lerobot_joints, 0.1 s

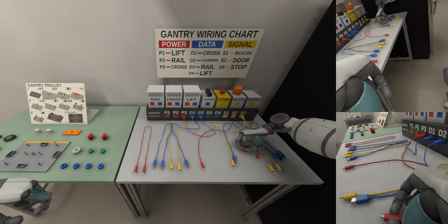R joints 87 65 -86 71 139 -76 -56, 620 -445 6, -51 33 -80, 55 84 0, 0, tips 24 43 133, 28 69 136, 9 56 79. L joints 88 115 -86 134 127 -55 -55, 296 413 143, -22 -13 -97, -50 86 0, 11, tips 24 -36 133, 26 -81 135, 8 -54 93. Torso joints 480. Base. Head 0 37. Camera 203 0 607, 80 0 -60, 0 -100 0
{"right_j1.pos": 87.5, "right_j2.pos": 65.1, "right_j3.pos": -86.4, "right_j4.pos": 70.5, "right_j5.pos": 138.9, "right_j6.pos": -76.0, "right_j7.pos": -55.6, "right_grip.pos": 0, "right_thumb_x.pos": 24.2, "right_thumb_y.pos": 42.5, "right_thumb_z.pos": 132.7, "right_index_x.pos": 28.1, "right_index_y.pos": 69.2, "right_index_z.pos": 135.6, "right_middle_x.pos": 8.7, "right_middle_y.pos": 55.6, "right_middle_z.pos": 78.7, "left_j1.pos": 88.0, "left_j2.pos": 115.3, "left_j3.pos": -85.9, "left_j4.pos": 133.9, "left_j5.pos": 126.5, "left_j6.pos": -54.5, "left_j7.pos": -55.4, "left_grip.pos": 10, "left_thumb_x.pos": 24.2, "left_thumb_y.pos": -35.7, "left_thumb_z.pos": 133.3, "left_index_x.pos": 26.1, "left_index_y.pos": -80.9, "left_index_z.pos": 135.1, "left_middle_x.pos": 8.5, "left_middle_y.pos": -54.2, "left_middle_z.pos": 93.4, "t1.pos": 480.2, "forward.pos": 0.0, "left.pos": 0.0, "turn_left.pos": 0.0, "pan.pos": 0.0, "tilt.pos": 37.1}

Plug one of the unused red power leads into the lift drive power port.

{"right_j1.pos": 88.4, "right_j2.pos": 65.7, "right_j3.pos": -85.7, "right_j4.pos": 71.4, "right_j5.pos": 138.6, "right_j6.pos": -76.7, "right_j7.pos": -54.1, "right_grip.pos": 0, "right_thumb_x.pos": 26.2, "right_thumb_y.pos": 51.5, "right_thumb_z.pos": 128.7, "right_index_x.pos": 29.3, "right_index_y.pos": 59.2, "right_index_z.pos": 129.6, "right_middle_x.pos": 8.7, "right_middle_y.pos": 56.6, "right_middle_z.pos": 77.2, "left_j1.pos": 88.0, "left_j2.pos": 115.2, "left_j3.pos": -85.9, "left_j4.pos": 133.9, "left_j5.pos": 126.5, "left_j6.pos": -54.5, "left_j7.pos": -55.4, "left_grip.pos": 10, "left_thumb_x.pos": 24.1, "left_thumb_y.pos": -35.8, "left_thumb_z.pos": 133.3, "left_index_x.pos": 25.7, "left_index_y.pos": -80.4, "left_index_z.pos": 135.3, "left_middle_x.pos": 8.4, "left_middle_y.pos": -54.3, "left_middle_z.pos": 93.8, "t1.pos": 480.3, "forward.pos": 0.0, "left.pos": 0.0, "turn_left.pos": 0.0, "pan.pos": -0.2, "tilt.pos": 37.1}
